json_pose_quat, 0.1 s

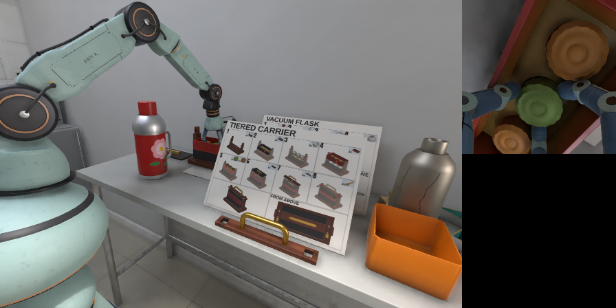R 572 -263 955, 20 -4 -98, -95 25 -20, 47, tips 0 -31 146, 27 16 146, -28 16 146. Base. Camera -342 -585 1238, 91 25 -32, 27 -96 3
{"arm": {"position": [0.572, -0.263, 0.955], "rotation": [0.066, -0.608, 0.787, -0.078], "gripper": 0.047, "thumb": [0.000, -0.031, 0.146], "index": [0.027, 0.016, 0.146], "middle": [-0.028, 0.016, 0.146]}, "base": [0.000, 0.000, 0.000]}

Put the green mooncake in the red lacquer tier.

{"arm": {"position": [0.573, -0.263, 0.954], "gripper": 0.049, "thumb": [0.000, -0.033, 0.146], "index": [0.029, 0.017, 0.146], "middle": [-0.030, 0.017, 0.146]}}
